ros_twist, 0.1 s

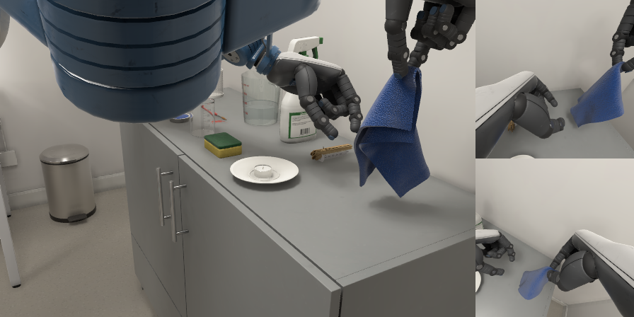R 724 -448 277, 1 12 -99, 100 2 2, 0, tips 22 55 175, 24 78 176, 9 64 89, -14 61 80, -31 59 72. L 727 -301 131, 5 -68 -74, -100 0 -6, 19, tips 22 -38 176, 22 -95 178, 9 -62 105, -14 -57 93, -30 -55 85. Camera 133 -970 412, 44 82 -37, 88 -47 0

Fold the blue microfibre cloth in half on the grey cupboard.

right_twist: {linear: {x: -0.008, y: -0.014, z: 0.059}, angular: {x: -0.02, y: 0.02, z: -0.67}}
right_gripper: {position: 0.000}
right_thumb: {thumb_x: 0.000, thumb_y: 0.000, thumb_z: 0.000}
right_index: {index_x: 0.000, index_y: 0.000, index_z: 0.000}
right_middle: {middle_x: 0.000, middle_y: 0.000, middle_z: 0.000}
right_ring: {ring_x: 0.000, ring_y: 0.000, ring_z: 0.000}
right_little: {little_x: 0.000, little_y: 0.000, little_z: 0.000}
left_twist: {linear: {x: -0.008, y: -0.064, z: 0.019}, angular: {x: -0.31, y: -0.10, z: 0.53}}
left_gripper: {position: 0.018}
left_thumb: {thumb_x: -0.005, thumb_y: 0.034, thumb_z: 0.013}
left_index: {index_x: -0.004, index_y: -0.027, index_z: 0.013}
left_middle: {middle_x: -0.010, middle_y: -0.004, middle_z: 0.002}
left_ring: {ring_x: 0.001, ring_y: 0.003, ring_z: 0.009}
left_little: {little_x: 0.003, little_y: 0.000, little_z: 0.010}
